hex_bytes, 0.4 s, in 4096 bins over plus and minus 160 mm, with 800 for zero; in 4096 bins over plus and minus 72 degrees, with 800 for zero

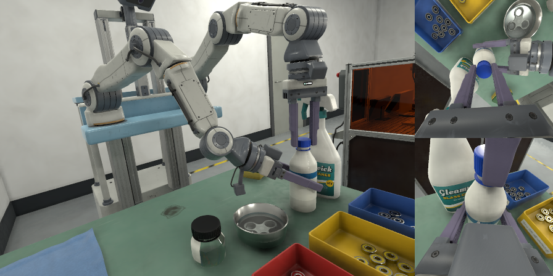R 218 250 503, 87 48 6, 6 1 -100, 59. L 205 149 498, -1 100 0, -100 -1 1, 30. Camera 321, -3 23 97, 99 11 0

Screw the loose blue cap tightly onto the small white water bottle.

7FF8017FF80080080063281A81F7F9800800800FFF
